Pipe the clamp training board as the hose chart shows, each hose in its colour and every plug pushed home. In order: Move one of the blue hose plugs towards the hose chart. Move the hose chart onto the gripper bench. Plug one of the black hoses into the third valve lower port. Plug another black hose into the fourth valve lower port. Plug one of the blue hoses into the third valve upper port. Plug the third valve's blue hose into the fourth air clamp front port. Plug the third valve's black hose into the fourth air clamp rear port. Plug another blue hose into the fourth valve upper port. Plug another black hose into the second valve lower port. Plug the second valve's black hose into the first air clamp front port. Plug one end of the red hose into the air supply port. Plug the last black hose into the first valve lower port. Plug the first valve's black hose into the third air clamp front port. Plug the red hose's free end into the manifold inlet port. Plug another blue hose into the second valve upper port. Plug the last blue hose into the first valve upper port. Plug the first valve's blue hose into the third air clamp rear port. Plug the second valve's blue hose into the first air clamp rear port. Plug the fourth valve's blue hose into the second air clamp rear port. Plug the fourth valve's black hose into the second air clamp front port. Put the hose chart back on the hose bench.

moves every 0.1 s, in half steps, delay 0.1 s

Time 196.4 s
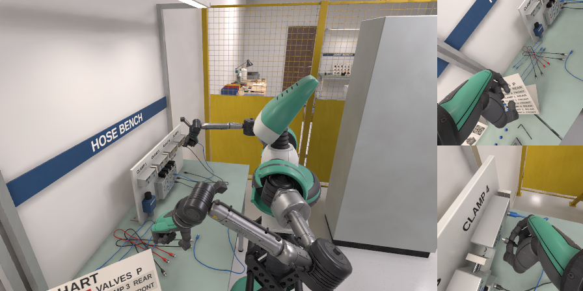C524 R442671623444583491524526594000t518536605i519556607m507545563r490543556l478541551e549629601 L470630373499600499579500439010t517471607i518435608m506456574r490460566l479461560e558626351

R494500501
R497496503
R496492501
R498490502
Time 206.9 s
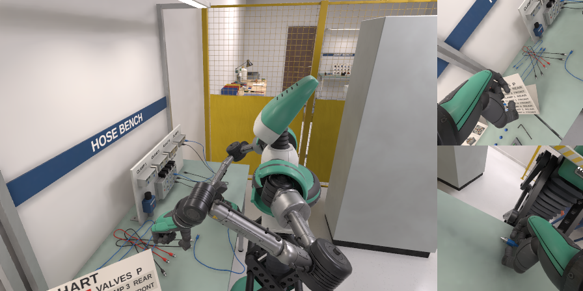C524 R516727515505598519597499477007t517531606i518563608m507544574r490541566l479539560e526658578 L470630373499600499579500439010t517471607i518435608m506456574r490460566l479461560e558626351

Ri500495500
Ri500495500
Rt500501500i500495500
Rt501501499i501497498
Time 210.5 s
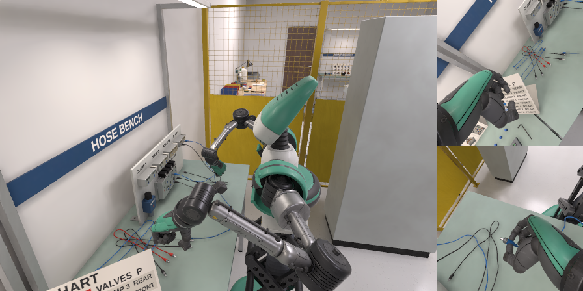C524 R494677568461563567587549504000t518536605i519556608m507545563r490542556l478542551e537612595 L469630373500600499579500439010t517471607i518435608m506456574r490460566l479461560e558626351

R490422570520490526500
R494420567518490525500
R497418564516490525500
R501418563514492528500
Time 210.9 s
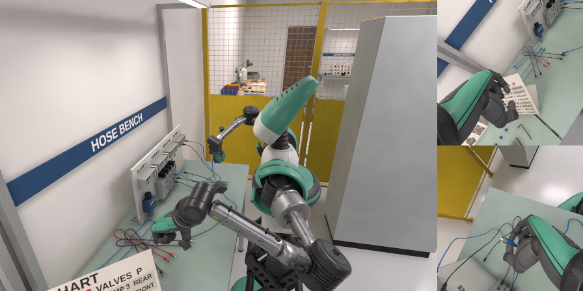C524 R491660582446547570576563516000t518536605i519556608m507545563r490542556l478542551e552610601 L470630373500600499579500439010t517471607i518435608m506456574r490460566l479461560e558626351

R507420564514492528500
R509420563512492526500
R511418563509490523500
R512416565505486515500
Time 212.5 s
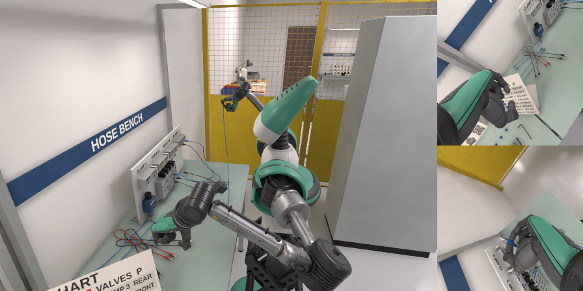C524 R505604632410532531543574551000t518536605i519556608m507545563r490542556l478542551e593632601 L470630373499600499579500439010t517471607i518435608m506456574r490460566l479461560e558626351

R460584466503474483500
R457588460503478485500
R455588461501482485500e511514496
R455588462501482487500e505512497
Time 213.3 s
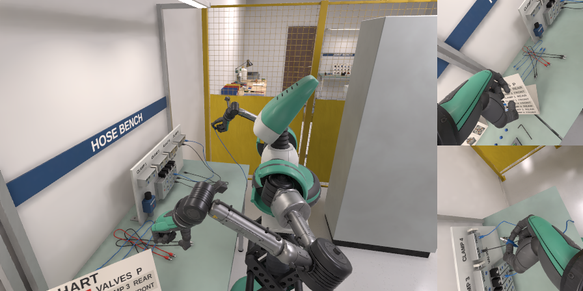C524 R487640615413548507540564565000t518536605i519556608m507545563r490542556l478542551e596635600 L470630373499600499579500439010t517471607i518435608m506456574r490460566l479461560e558626351

R449582462500484490500
R447582464499484488500
R447582464501484487500
R449582462502484489500
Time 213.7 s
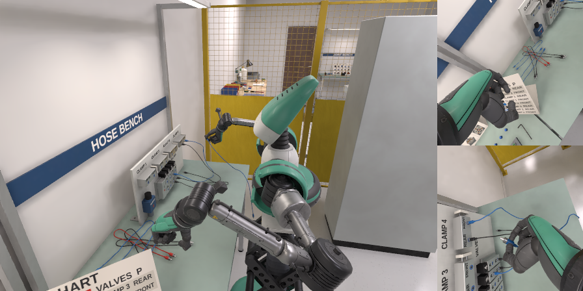C524 R477657607417555497538560570000t518536605i519556608m507545563r490542556l478542551e589630602 L470630373499600499579500439010t517471607i518435608m506456574r490460566l479461560e558626351

R447582462502484489500
R444580467502484489500
R440578468501484487500
R440576466501484487500
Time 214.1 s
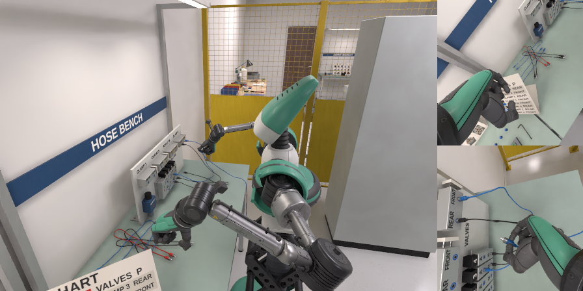C524 R466674600422562489534557575000t518536605i519556608m507545563r490542556l478542551e576623605 L470630373499600499579500439010t517471607i518435608m506456574r490460566l479461560e558626351

R440576466501482487500
R438576468501480487500
R435574471501478485500
R431570476501478485500e399486478
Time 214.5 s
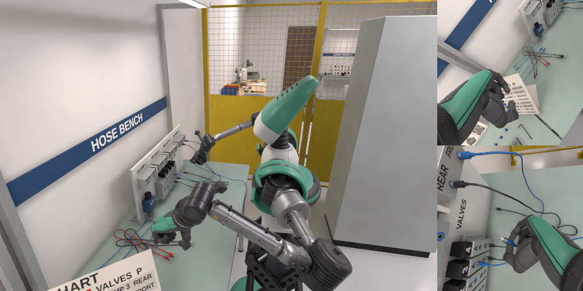C524 R453690593430569479529553580000t518536605i519556608m507545563r490542556l478542551e557620603 L470630373499600499579500439010t517471607i518435608m506456574r490460566l479461560e558626351

R435558481501480485500e408490472
R440544488501482487500
R451528492502488491500
R465518497
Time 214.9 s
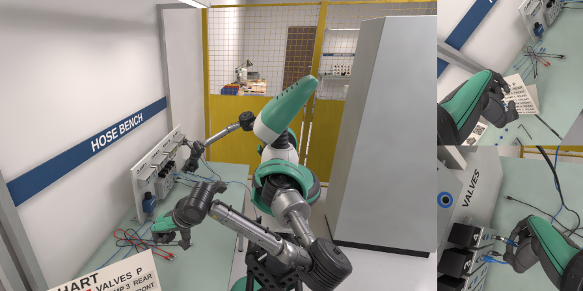C524 R442701589440575472523550584000t518536605i519556608m507545563r490542556l478542551e541619598 L469630373499600499579500439010t517471607i518435608m506456574r490460566l479461560e559626351

R480506500
hold
Ri504482487r500501500
hold
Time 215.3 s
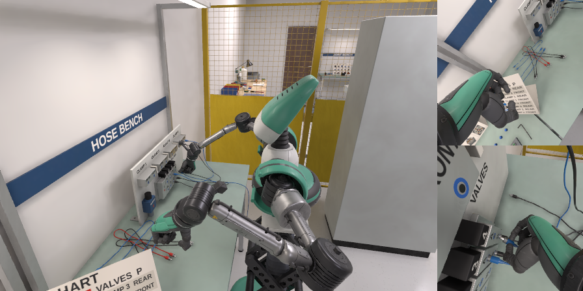C524 R439702589440575472523550584000t518536605i519556608m507545563r490542556l478542551e538620597 L470630373499600499579500439010t517471607i518435608m506456574r490460566l479461560e559626351

hold
hold
hold
hold
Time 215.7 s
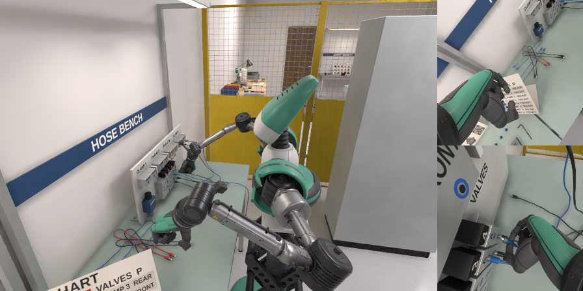C524 R439702589440575472523550584000t518536605i519556608m507545563r490543556l478542551e538620597 L470630373499600499579500439010t517471607i518435608m506456574r490460566l479461560e559626351

hold
hold
hold
hold
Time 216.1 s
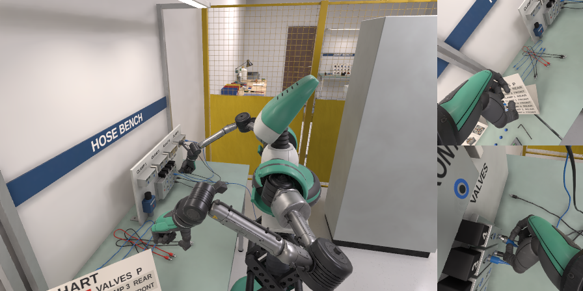C524 R439702589440575472523550584000t518536605i519556608m507545563r490543556l478542551e538620597 L470630373499600499579500439010t517471607i518435608m506456574r490460566l479461560e559626351

hold
hold
hold
R496502501
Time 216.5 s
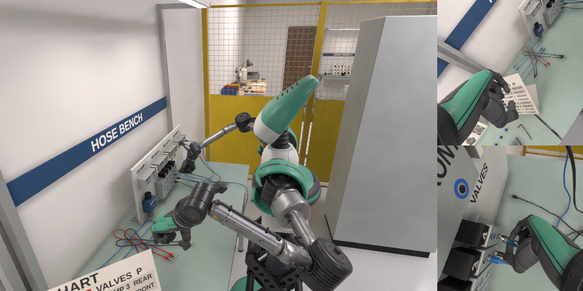C524 R439702589440575472523550584000t518536605i519556608m507545563r490543556l478542551e538620597 L470630373499600499579500439010t517471607i518435608m506456574r490460566l479461560e559626351

R492502500
R490504500
R490502500
R494502501
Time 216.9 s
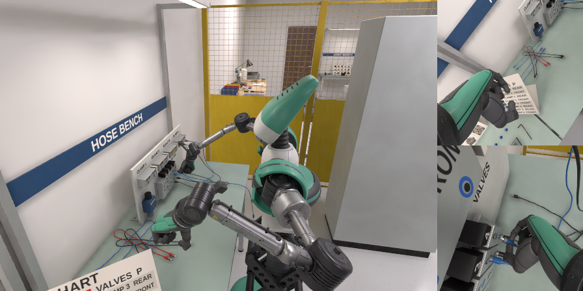C524 R437703589440575472523550584000t518536605i519556608m507545563r490543556l478542551e537620596 L470630373499600499579500439010t517471607i518435608m506456574r490460566l479461560e559626351

hold
hold
hold
hold
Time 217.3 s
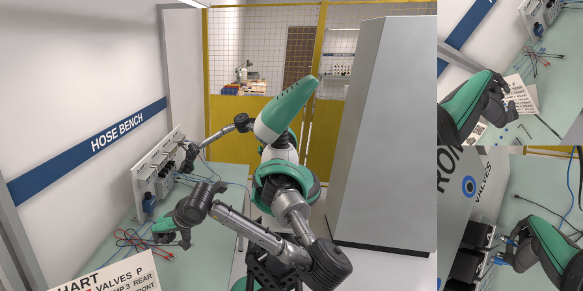C524 R437703589440575472523550584000t518536605i519556608m507545563r490543556l478542551e536620596 L470630373499600499579500439010t517471607i518435608m506456574r490460566l479461560e559626351

hold
hold
hold
hold
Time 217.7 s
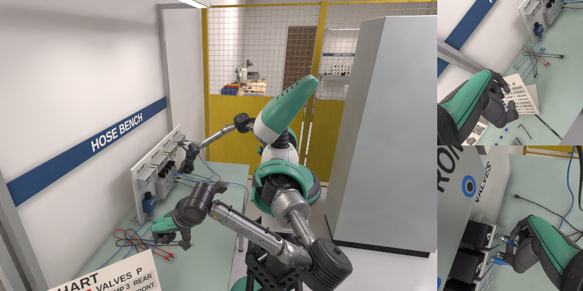C524 R437703589440575472523550584000t518536605i519556608m507545563r490543556l478542551e536620596 L470630373499600499579500439010t517471607i518435608m506456574r490460566l479461560e559626351

hold
hold
hold
hold
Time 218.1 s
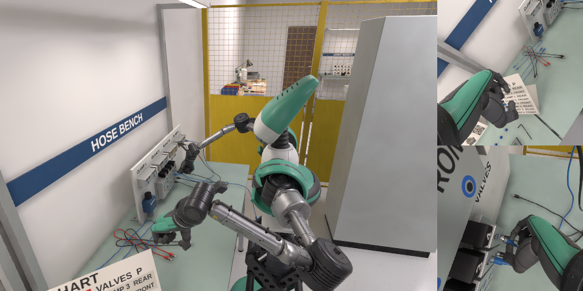C524 R437703589440575472523550584000t518536605i519556608m507545563r490543556l478542551e536620596 L470630373499600499579500439010t517471607i518435608m506456574r490460566l479461560e559626351

R496498501
R494498501
R492498500
R492500500
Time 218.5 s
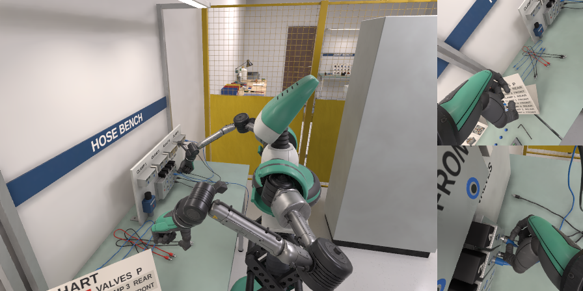C524 R436703590440575472523550584000t518536605i519556608m507545563r490543556l478542551e536620595 L470630373499600499579500439010t517471607i518435608m506456574r490460566l479461560e559626351

R492500502
R494500501
R494498501
R497494505
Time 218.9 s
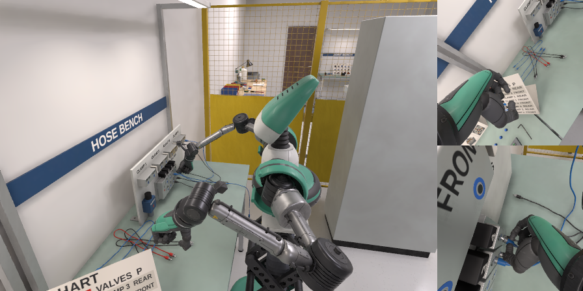C524 R435703590440575472523550584000t518536605i519556608m507545563r490543556l478542551e535621595 L470630373499600499579500439010t517471607i518435608m506456574r490460566l479461560e559626351

R495492507
R495490507
R495490507
R496488509
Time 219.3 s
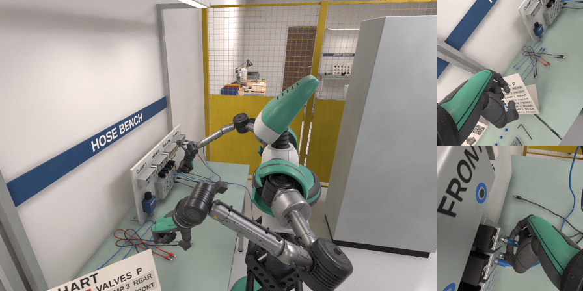C524 R435702590441575472523549584000t517536606i519556608m507545563r490543556l478542551e535620595 L470630373499600499579500439010t517471607i518435608m506456574r490460566l479461560e559626351

R496488509
R494486509
Ri504481485
hold
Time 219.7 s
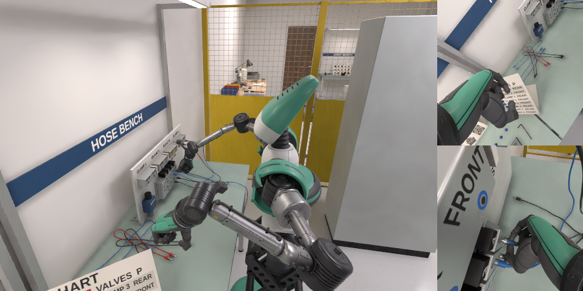C524 R435701591441575472523549584000t516536606i519556608m507545563r490543556l478542551e535620595 L470630373499600499579500439010t517471607i518435608m506456574r490460566l479461560e559626351

R495492505
hold
hold
R493492504
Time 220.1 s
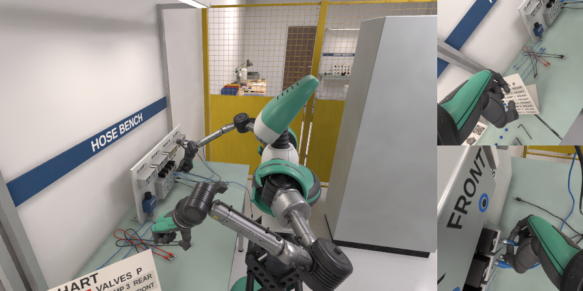C524 R435701591441575472523550584000t516536606i519556608m507545563r490543556l478542551e536620595 L470630373499600499579500439010t517471607i518435608m506456574r490460566l479461560e559626351

hold
R489492504
R487492505
R483492506
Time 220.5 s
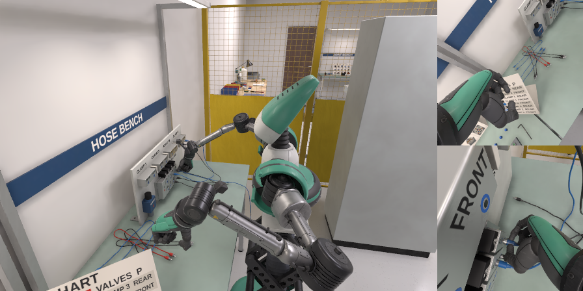C524 R435701592441575472523549584000t516536606i519556608m507545563r490543556l478542551e535620595 L470630373499600499579500439010t517471607i518435608m506456574r490460566l479461560e559626351

R480494504
R478494505
R479494507
hold
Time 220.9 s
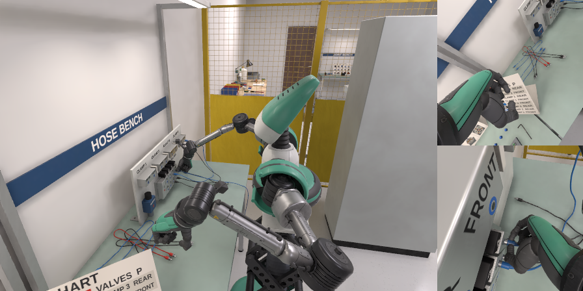C524 R433700592441575472523549584000t514535605i519556608m507545563r490543556l478542551e534620594 L470630373499600499579500439010t517471607i518435608m506456574r490460566l479461560e559626351

R484496503i504482487
R490496502
R496496501
R502496500
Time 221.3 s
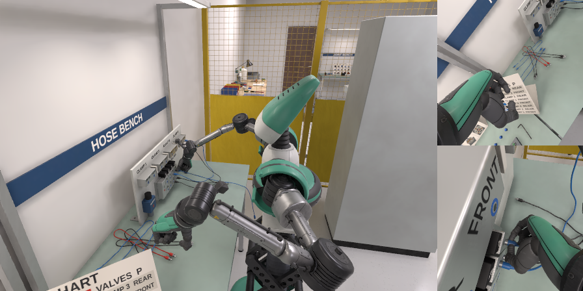C524 R433700592440575472523549584000t514535605i518556608m507545563r490543556l478542551e534620594 L470630373499600499579500439010t517471607i518435608m506456574r490460566l479461560e559626351

R508496498
hold
hold
hold
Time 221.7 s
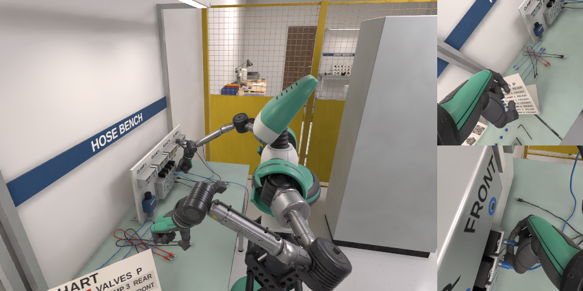C524 R433700592440575472523550584000t516535606i518556608m507545563r490543556l478542551e535620595 L469630373500600499579500439010t517471607i518435608m506456574r490460566l479461560e559626351

hold
hold
Rt503519488
hold
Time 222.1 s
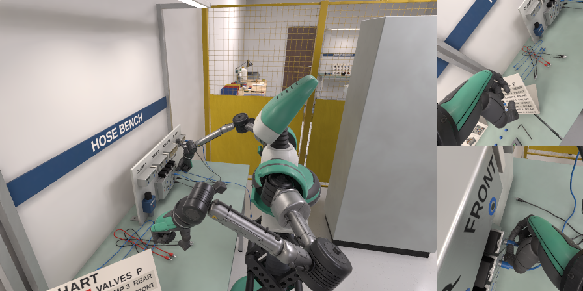C524 R434700592440575472523550584000t516535606i518556608m507545563r490543556l478542551e535620595 L469630373500600499579500439010t517471607i518435608m506456574r490460566l479461560e559626351

hold
hold
hold
hold
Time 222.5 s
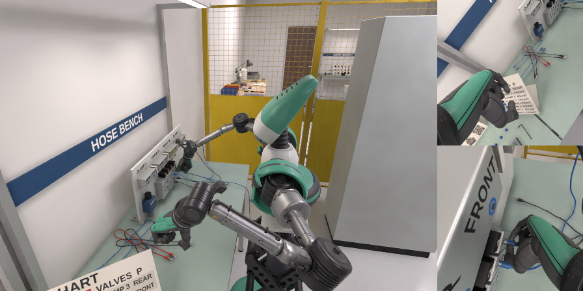C524 R434700592440575472523550584000t516535606i518556608m507545563r490543556l478542551e535620595 L469630373500600499579500439010t517471607i518435608m506456574r490460566l479461560e559626351

hold
hold
hold
hold
